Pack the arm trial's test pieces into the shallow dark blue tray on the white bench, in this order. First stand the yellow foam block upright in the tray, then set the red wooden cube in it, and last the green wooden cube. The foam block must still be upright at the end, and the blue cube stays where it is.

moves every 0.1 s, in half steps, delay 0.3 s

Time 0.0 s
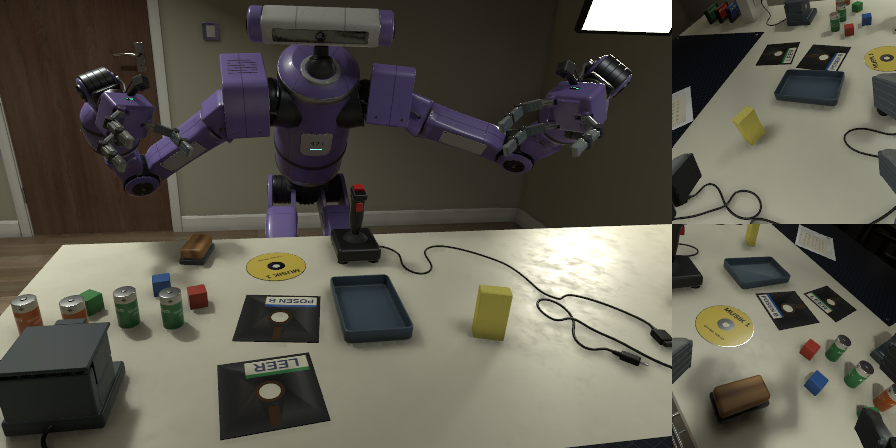C523 R416563475569543442442486420128e366602563 L593550461430546446441505581128e625576558

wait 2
R500502500 L500502500
Re506498507 Le498496504
Re509494510 Le496494505
Re509492510 Le495492507
Re510492511 L500504500e495492507
Re512490512 Le494490508
R500502500e515488515 Le493486510
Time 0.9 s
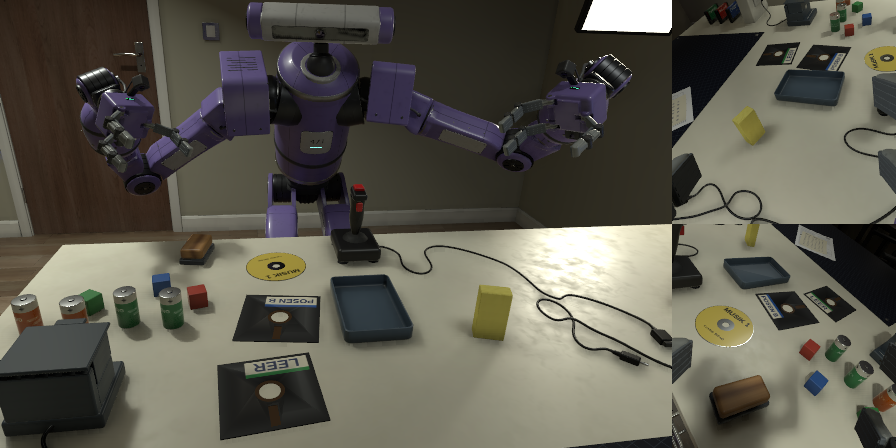C523 R416563475569543442442486420128e367602564 L593550461430546446441505581128e624575559

Re517488516 Le493484510
Re517486516 Le491484509
Re519484517 Le491484509
Re519482517 Le491482511
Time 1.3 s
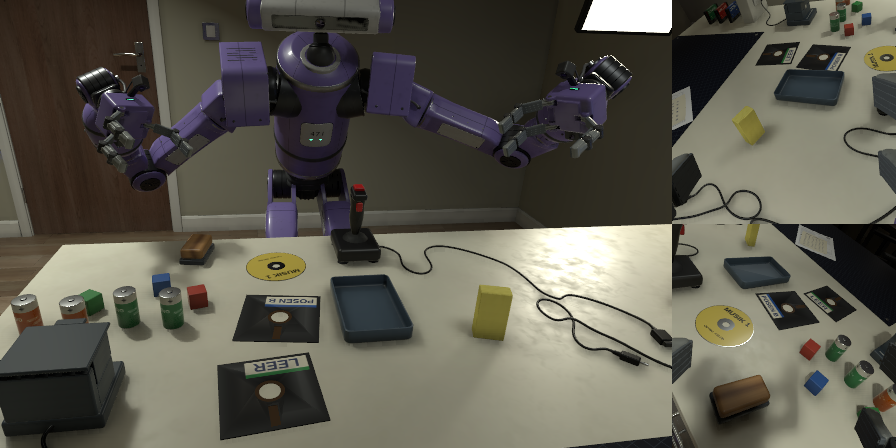C523 R416563475569543442442486420128e370600567 L593550461430546446441505581128e623573561

Re518482519 Le491482511
Re519480517 Le491482509
Re519480517 Le490482509
Re519480517 Le490482509
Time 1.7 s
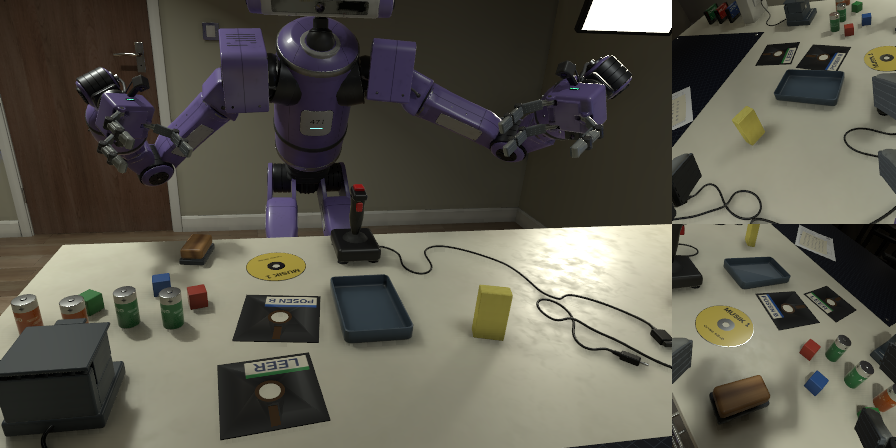C523 R416563475569543442442486420128e374596570 L593550461430546446441505581128e621569563

Re520480515 Le491482509
Re520480515 Le491480509
Re518478514 Le490480509
Re518478514 Le490480509
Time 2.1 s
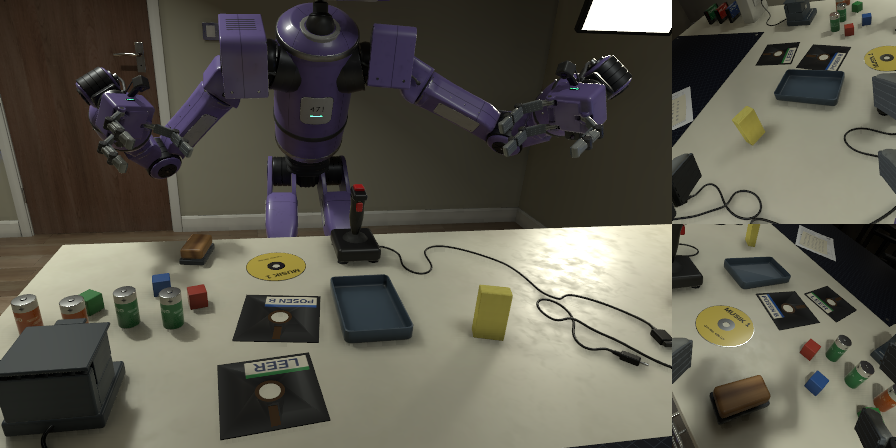C523 R416563475569543442442486420128e378592574 L593550461430546446441505581128e619565565

Re518478513 Le490480509
Re518478513 Le490480509
Re518476513 Le490478507
Re518476513 L500500500e489478506
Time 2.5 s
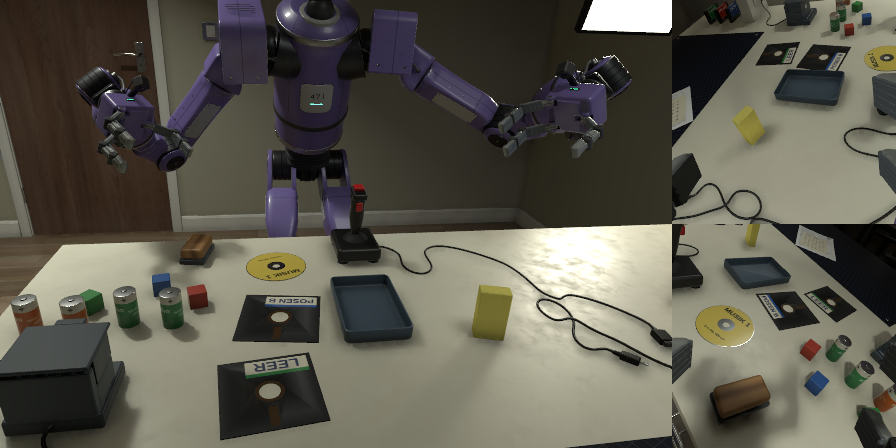C523 R416563475569543442442486420128e383587577 L593550461430546446441505581128e617561567

Re517478510 Le489480506
R500498500e512482508 L500498500e491484505
Re507486505 Le495488502
L500498500
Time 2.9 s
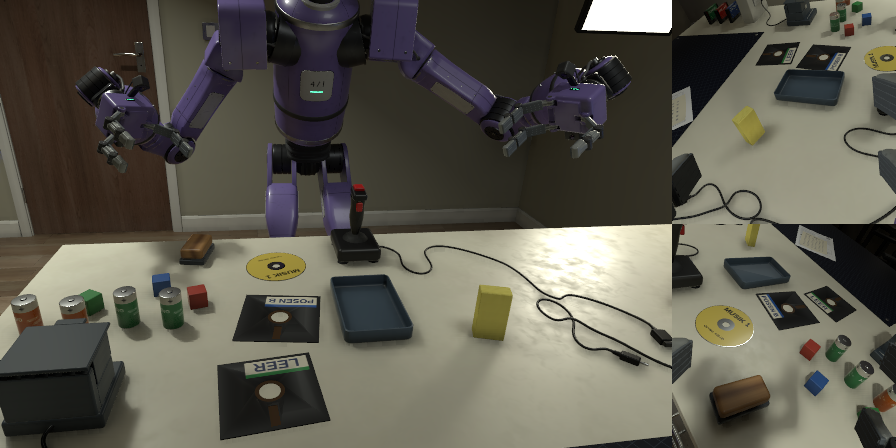C523 R416563475569543442442486420128e387582580 L593550461430546446441505581128e614556568

Re504494502 Le499494502
hold
hold
hold
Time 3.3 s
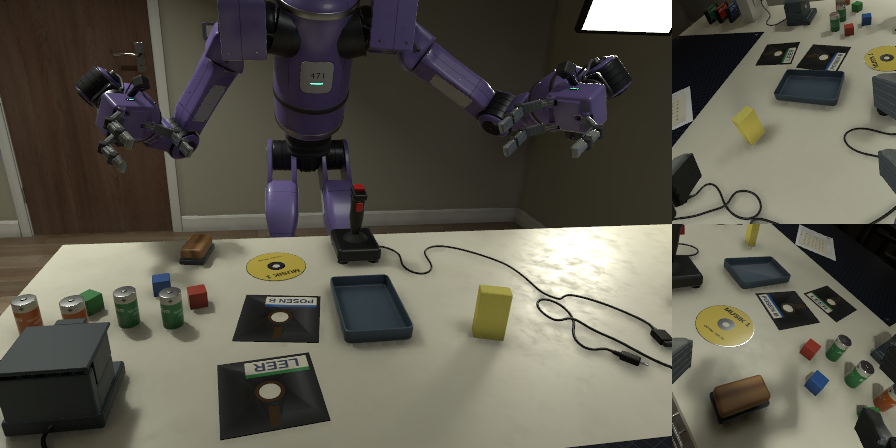C523 R416563475569543442442486420128e389579582 L593550461430546446441505581128e613554569

hold
L500496500503496499500
L497496497509492500500
L493496486517488497500
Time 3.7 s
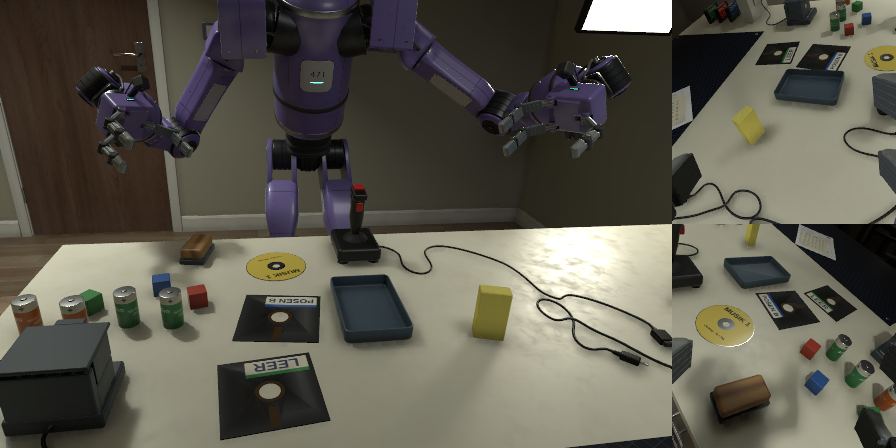C523 R416563475569543442442486420128e390579582 L593550461430546446441505581128e613553569

L487498475522484494460
L477502459527480494460
L472506446529478493460
L467512435527478492460
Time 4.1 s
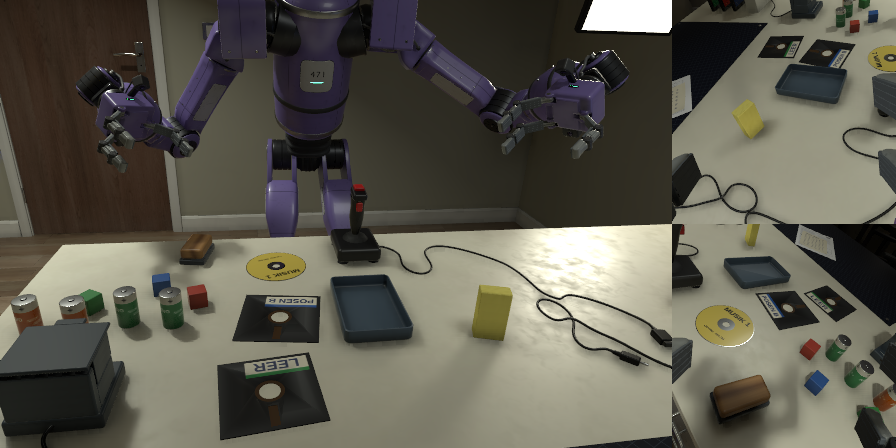C523 R416563475569543442442486420128e390579582 L593550460433551445436500577128e614551569

L464520429526478492460e489474425
L462528424525476489478e479482419
L459534420523474488500e472484415
L457542420519474487500e464490414
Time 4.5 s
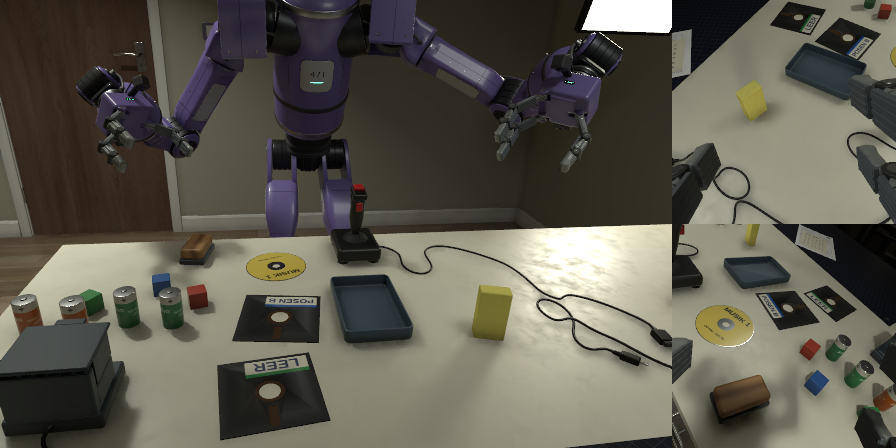C523 R416563475569543442442486420128e389579582 L586551448445565448425488565094e616543558

L456548421518474484500e455496414
L457556424516472483500
L458560427513470482500
L462564433511472481500
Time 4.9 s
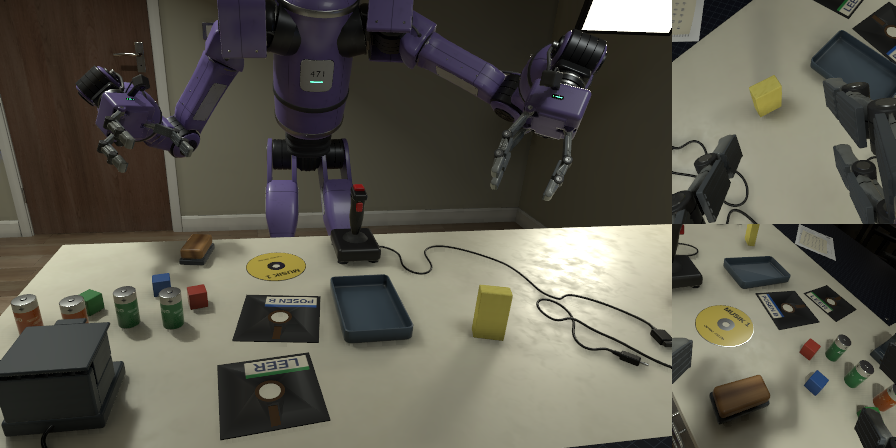C523 R416563475569544442442486420128e390579582 L578559431461578452413485547072e610539539

L467562442508476482500
L477548459505482485500
L485532476502488490500
L493514490500494496500
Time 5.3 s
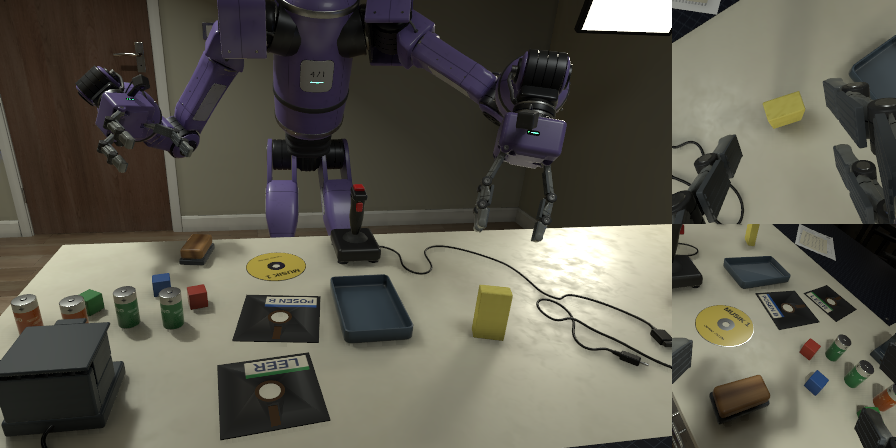C523 R416563475569544442442486420128e390579582 L569572415482588456404493526072e597539522

L496506498
hold
hold
L500512496
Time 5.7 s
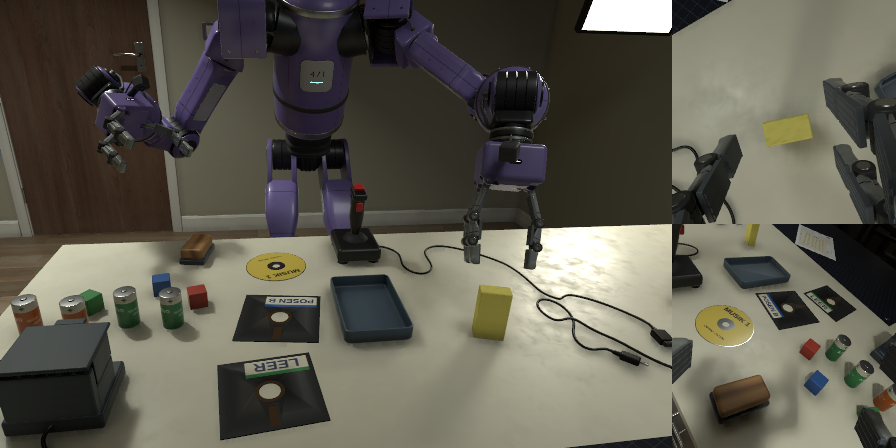C523 R416563475569543442442486420128e390579582 L565580408493590457401500516072e590540515

L500526491
R500500500 L497548483
L494560478
L496558481
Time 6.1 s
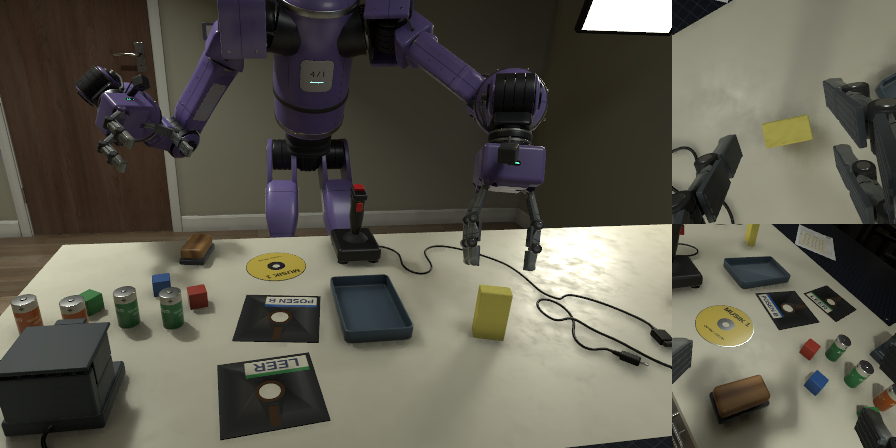C523 R416563475569543442442486420128e390579582 L565581408493590456401500516072e589540515

L498544484
L499530488
L499520493
L499510497
